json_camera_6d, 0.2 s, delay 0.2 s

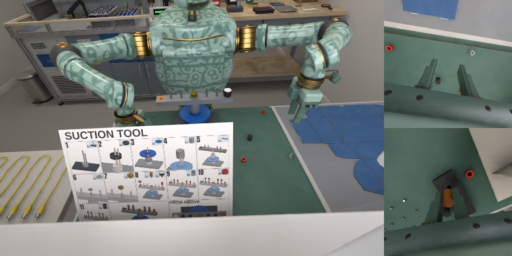R -201 56 679, 3 72 69, -30 67 -68, 18. L 355 -44 642, 4 72 69, -6 69 -72, 39. Base. Camera 577, -5 -72 -70
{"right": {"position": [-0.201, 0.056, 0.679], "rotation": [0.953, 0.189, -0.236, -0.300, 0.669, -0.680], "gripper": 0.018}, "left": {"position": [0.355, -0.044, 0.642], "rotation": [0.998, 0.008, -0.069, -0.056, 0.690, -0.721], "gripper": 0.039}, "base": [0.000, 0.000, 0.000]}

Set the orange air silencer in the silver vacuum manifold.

{"right": {"position": [-0.186, -0.019, 0.656], "rotation": [0.999, -0.031, -0.006, 0.018, 0.698, -0.716], "gripper": 0.000}, "left": {"position": [0.355, -0.044, 0.642], "rotation": [0.998, 0.008, -0.069, -0.056, 0.690, -0.721], "gripper": 0.039}, "base": [0.000, 0.000, 0.000]}
